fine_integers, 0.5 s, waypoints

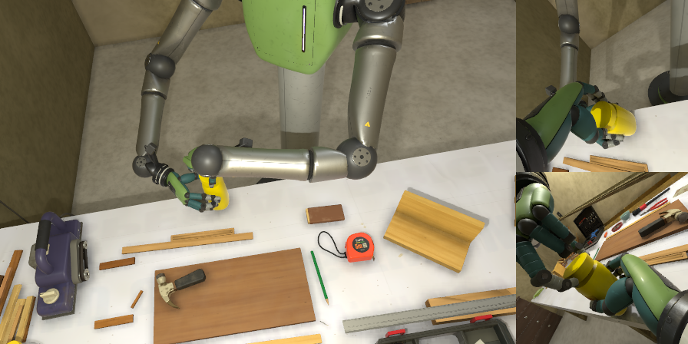R 457 -46 79, -63 75 -21, 76 65 0, 65, tips 14 9 124, 21 91 128, 5 87 126, -13 88 122, -28 90 109. L 453 -44 146, -1 0 -100, 52 85 0, 47, tips 1 -15 123, 26 -75 125, 9 -80 125, -10 -42 56, -22 -42 51. Camera 879 439 1019, -46 -35 -82, -51 86 -7
45671,-4633,7899,-7651,-16524,-6216,6473,1376,929,12440,2095,9080,12812,468,8725,12596,-1262,8796,12178,-2803,9004,10884,45273,-4413,14639,-8522,-30159,40,4682,150,-1545,12264,2643,-7471,12527,912,-7982,12550,-1022,-4242,5585,-2195,-4198,5101

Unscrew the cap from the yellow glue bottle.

45589,-4521,7763,-7861,-16474,-6408,4975,1854,5212,11344,2016,7817,12801,396,6973,12222,-1251,8304,12164,-2801,9000,10886,45493,-4415,14553,-7202,-30572,-24,3345,2851,-5854,10856,2182,-5531,11986,515,-5386,11649,-1023,-4285,5532,-2145,-4151,5135
